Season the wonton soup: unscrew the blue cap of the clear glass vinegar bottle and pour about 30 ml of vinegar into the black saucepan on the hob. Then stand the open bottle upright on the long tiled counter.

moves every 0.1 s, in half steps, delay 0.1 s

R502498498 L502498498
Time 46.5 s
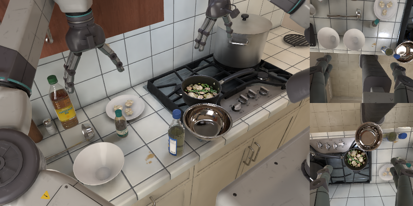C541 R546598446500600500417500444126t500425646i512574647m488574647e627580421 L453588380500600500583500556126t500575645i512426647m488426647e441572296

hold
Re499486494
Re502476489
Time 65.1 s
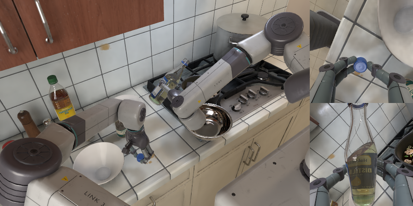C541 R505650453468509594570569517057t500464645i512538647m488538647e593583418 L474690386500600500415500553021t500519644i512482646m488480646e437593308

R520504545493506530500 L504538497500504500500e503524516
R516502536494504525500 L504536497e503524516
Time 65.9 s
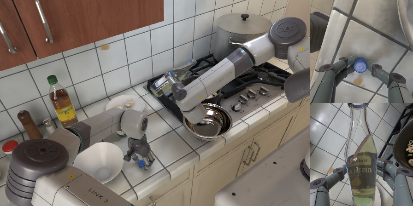C541 R508651461471507595556582511057t500464645i512538647m488538647e598587421 L474699386500600499416500555021t500519644i512482646m488480646e437597311

L502502498t500480491i500516494m500520492
R502496498498500511500 Lt500493498i500506499m500507498
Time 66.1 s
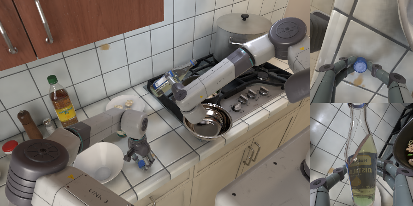C541 R508652462471507595556582511057t500464645i512538647m488538647e598587421 L474699386500600499416500555021t500519644i512482646m488480646e437597311

R502498498497500519500e498508502 Lt500501500i500499500m500499500
R502502498494500525500e487498496 Lt500501500
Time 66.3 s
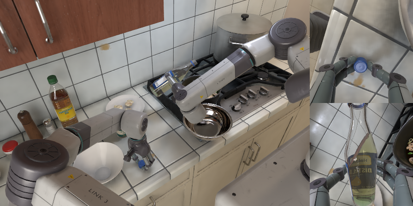C541 R508652462470506595551586510057t500464645i512538647m488538647e598588421 L474699386500600499416500555023t500521645i512481646m488479646e437597311

R502502498495498531500e483492493 Lt500501500i500498500m500498500
R502502498493500534500e483492493 Lt500501500i500498500m500498500
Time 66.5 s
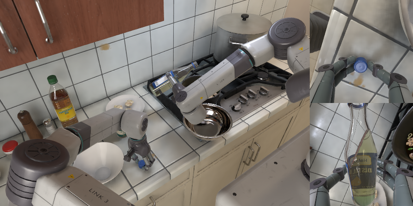C541 R508653462469505595541591508057t500464645i512538647m488538647e596587421 L474699386500600499416500555025t500522645i512480646m488479646e437597311

R502502498493500534500e481496493 Lt500505500i500493500m500494500
R502498498495500529500t500530491i500472493m500472493e483494493 Lt500513500i500486500m500487500
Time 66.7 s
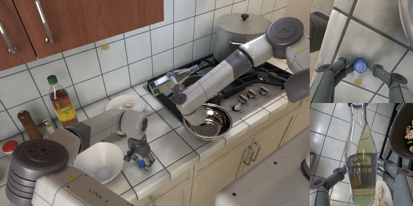C541 R508653462469504595530595506057t500464645i512538647m488538647e595586420 L474699386500600500416500555028t500523645i512478646m488477646e438597311

R503500495496500525500e485498494 L502494498i500487500m500487500
R502494498497500521500t500532490e489498496 L502476498t500513501i500488501m500487501
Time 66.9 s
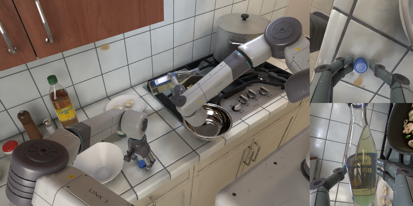C541 R508654462468503595521598504057t500464645i512538647m488538647e593585419 L474699386500600499416500555045t500531645i512470646m488469646e437597311

R504496497497500517500e493498497 L502454498t500504501i500496501m500496501
R504494497496500515500 L502424500i500500501m500501500
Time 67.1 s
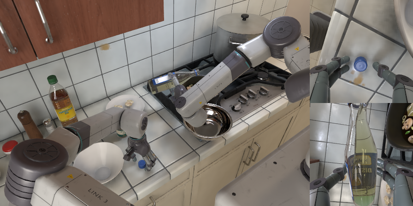C541 R508654462468502595514599503057t500464645i512538647m488538647e593585419 L474693386500600500416500555054t500536645i512465647m488464647e437595310

R503492495498500511500e493498497 L502406498t500498500i500502500m500503500
R504494497499500506500 L501394492
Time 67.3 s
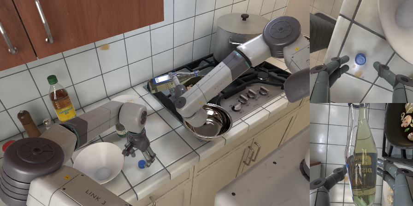C541 R508654461468502595511599502057t500464645i512538647m488539647e592585419 L474683386500600500416500555052t500535645i512466647m488466647e437591307

L495394485
L485394472
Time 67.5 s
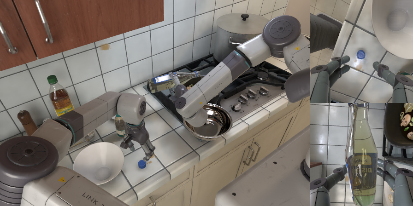C541 R508654462468502595510599502057t500464645i512538647m488539647e592584418 L474674385500600500416500555051t500534645i512467647m488466647e436586303

L479402459
L470408444e486474429
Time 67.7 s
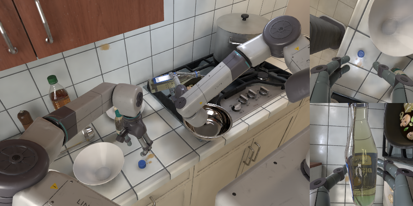C541 R508654462468502595510599502057t500464645i512538647m488539647e592584418 L470662380500600500416500555051t500534645i512467647m488467647e435583297

L466418433e487478421
L464430429e486488419
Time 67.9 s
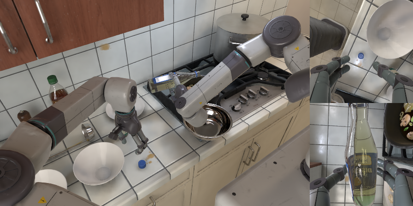C541 R508654462468502595510599502057t500464645i512538647m488539647e592584418 L467656374500600500416500555051t500534645i512467647m488467647e434581287

L465438435e490496429
R502494498501500496500 L473450448
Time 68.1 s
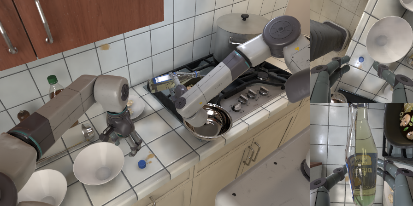C541 R508654461468501595510599502057t500464645i512538647m488538647e592584418 L463649367500600500416500555051t500534645i512467647m488467647e432580278

R502496500502500489500 L483464460
R502494500503500483500 L492480479
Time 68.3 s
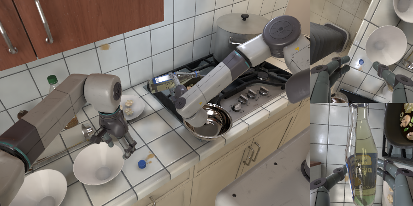C541 R508654461468502595514599503057t500464645i512538647m488539647e592584418 L461645363500600500416500555051t500534645i512467647m488467647e432581273

R502492500504500477500 L499490492
R502490500508500472500
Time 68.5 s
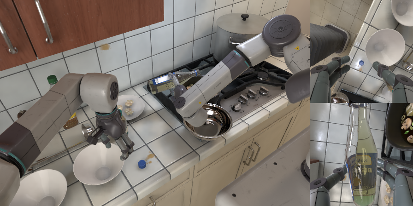C541 R508654461468504595525597505057t500464645i512538647m488539647e591582417 L461644362500600500416500555051t500534645i512467647m488467647e432581272

R501488496509500468500
R492488479509496468500
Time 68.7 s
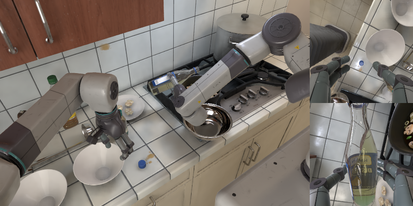C541 R508653461468504595534594507057t500464645i512538647m488539647e590581416 L461644362500600500416500555051t500534645i512467647m488467647e432581272

R482488463511492468500
R476494455513490467500e461482474
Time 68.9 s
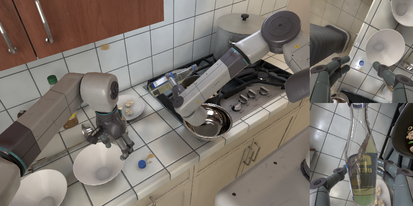C541 R506653458466505594545589511057t500464645i512538647m488539647e587578414 L461644362500600499416500555051t500534645i512467647m488467647e432581272

R474492454513488467500e459482470
R474494456513488467500e463484472
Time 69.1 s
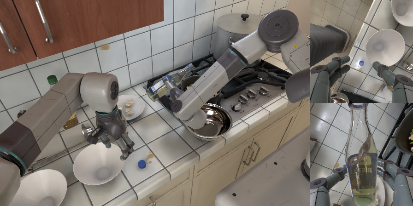C541 R503653453463505593555581518057t500464645i512538647m488538647e583576411 L461644362500600499416500555051t500534645i512467647m488467647e432581273

R477492457511490470500e467486473
R477490457511490470500
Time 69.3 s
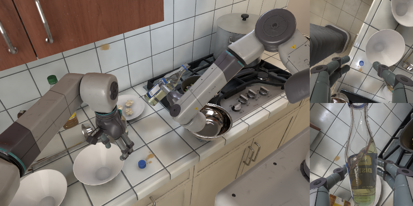C541 R500653448460505591564574524057t500464645i512538647m488538647e580574408 L461645362500600499416500555051t500534645i512467647m488467647e432581273

R477488457513488469500
R477490457513488469500
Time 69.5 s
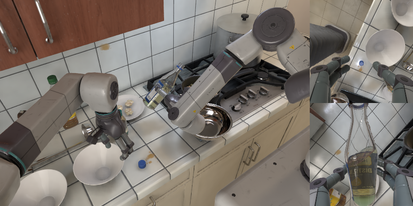C541 R497652444457506590571564530057t500464645i512538647m488538647e577572405 L461644362500600499416500555051t500534645i512467647m488467647e432581273

R475492458513488467500
R475492458513490467500
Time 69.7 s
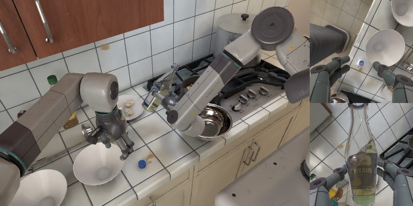C541 R494652440454507588576554536057t500464645i512538647m488538647e574570401 L461644362500600499416500555051t500534645i512467647m488467647e432581273

R475494460513488467500
R472498456511486470500e470488465
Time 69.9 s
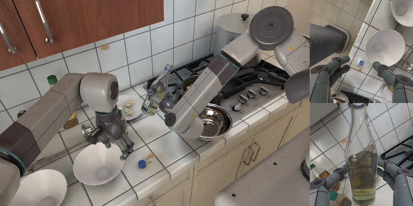C541 R491652435451509587581542541057t500464645i512538647m488538647e571568398 L461644362500600499416500555051t500534645i512467647m488467647e432581273

R469504448513484471500
R465514439514482475500
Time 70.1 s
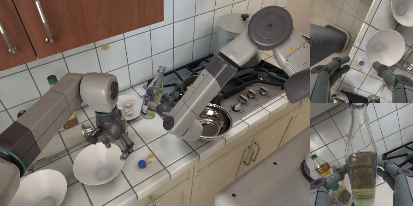C541 R487653430447510584582531548057t500464645i512538647m488538647e568567394 L461644362500600499416500555051t500534645i512467647m488467647e432580273

R460522432517478479500
R457524426517474479500e465528484
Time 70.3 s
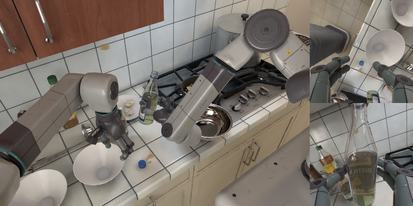C541 R481656421440510579579519558057t500464645i512538647m488538647e563568390 L461644362500600499416500555051t500534645i512467647m488467647e432580273

R459528428517474479500e473532494
R465532439515478481500e477542506
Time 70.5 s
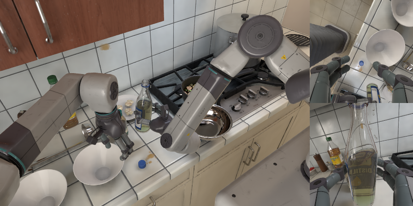C541 R476660413434511574575509566057t500464645i512538647m488538647e561571390 L460645362500600499416500555051t500534645i512467647m488467647e432581273

R469538446515480483500e477544508
R480550467510486488500e481560521
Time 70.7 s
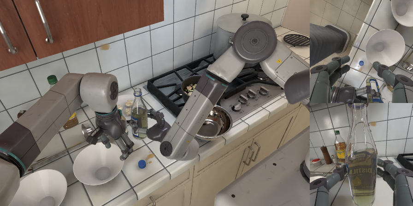C541 R473663409430511571572503570057t500464645i512538647m488538647e558576390 L461644362500600500416500555051t500534645i512467647m488467647e432581273

R491556483e484568525
R501552496e487558518
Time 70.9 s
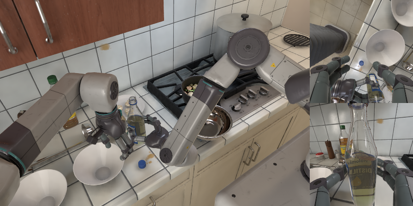C541 R472670407429511569570500572057t500464645i512538647m488538647e556583393 L461644362500600500416500555051t500534645i512467647m488467647e432580273

R504536497e487538504
R504524497e488526498
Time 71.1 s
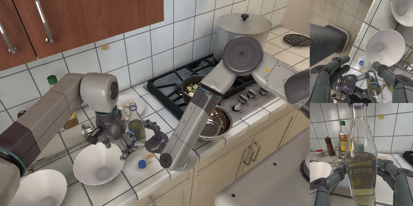C541 R472675407429511569570500572057t500464645i512538647m488538647e555587394 L461645362500600499416500555051t500534645i512467647m488467647e432581273

R503518495e491518497
hold
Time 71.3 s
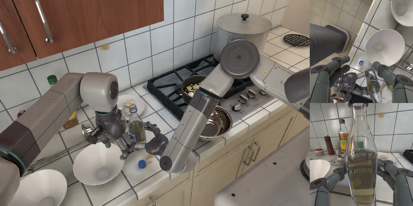C541 R472678407429511569570500572057t500464645i512538647m488538647e554589393 L461645362500600499416500555051t500534645i512467647m488467647e432581273

R504498499
hold
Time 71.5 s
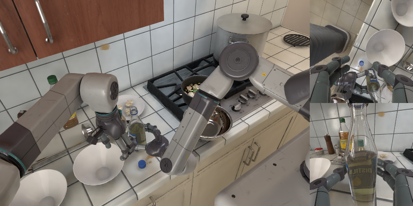C541 R472678407429511569570500572057t500464645i512538647m488538647e554589393 L461644362500600500416500555051t500534645i512467647m488467647e432581273

hold
hold
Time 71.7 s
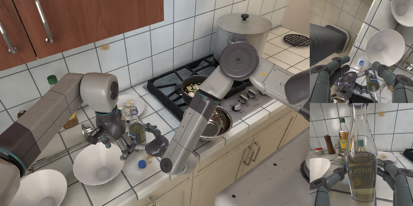C541 R472678407429511569570500572057t500464645i512538647m488538647e554589393 L461644362500600500416500555051t500534645i512467647m488467647e432581273

R502500500t500531490i500473494m500473494
Rt500520496i500483498m500483498
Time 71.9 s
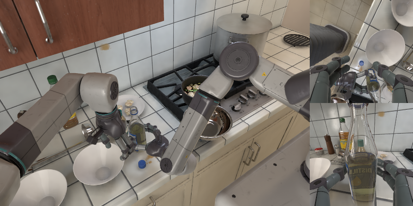C541 R472678407429511569570500572057t500464645i512538647m488538647e554589393 L461644362500600500416500555051t500534645i512467647m488467647e432581273

Rt500496501i500504501m500504501
Rt500479501i500518500m500518500
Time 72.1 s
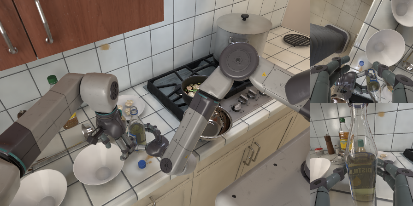C541 R472678406429511569570500572059t500463645i512539647m488539647e554589393 L461644362500600500416500555051t500534645i512467647m488467647e432581273

Rt500476500i500521499m500520499
Rt500480499m500517499
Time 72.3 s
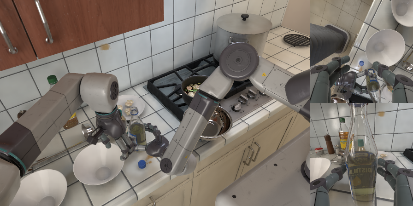C541 R472678407429511569570500572093t500444646i512555647m488554647e554590393 L461645362500600499416500555051t500534645i512467647m488467647e432581273

Rt500492499i500507499m500507499
R504496499t500499500
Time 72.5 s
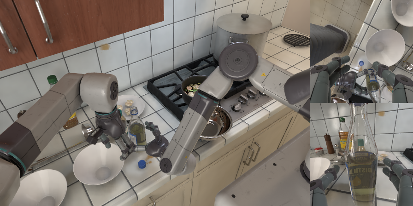C541 R472678407429511569570500572102t500440645i512558646m488558647e554590393 L461645362500600499416500555051t500534645i512467647m488467647e432581273

hold
hold
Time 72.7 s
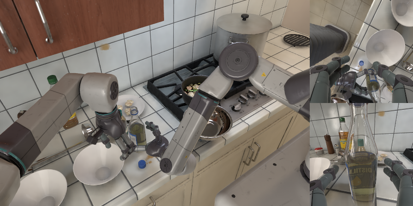C541 R472678407429511569570500572101t500441646i512558646m488558647e554590393 L461644362500600500416500555051t500534645i512467647m488467647e432581273

R506496497
R514494487
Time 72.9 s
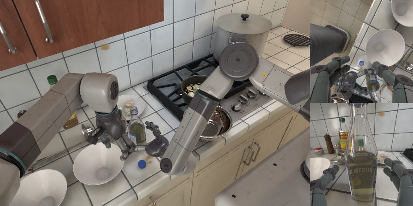C541 R472678406429511569570500572101t500441646i512558646m488558646e554590393 L461644362500600500416500555051t500534645i512467647m488467647e432581273

R528492473
R545486456
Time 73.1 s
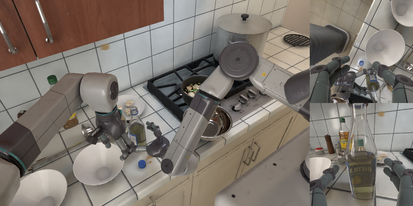C541 R475677403429511569570500572101t500441646i512558646m488558646e554589393 L461644362500600499416500555051t500534645i512467647m488467647e432581273

R556480446
R563468441
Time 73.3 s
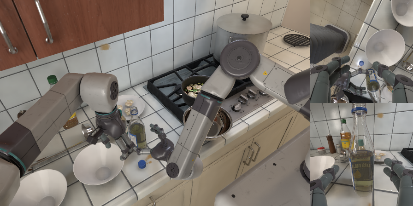C541 R480676398429512569570500572101t500441646i512558646m488558646e554587392 L461644362500600499416500555051t500534645i512467647m488467647e432581273

R562456445
R555446452
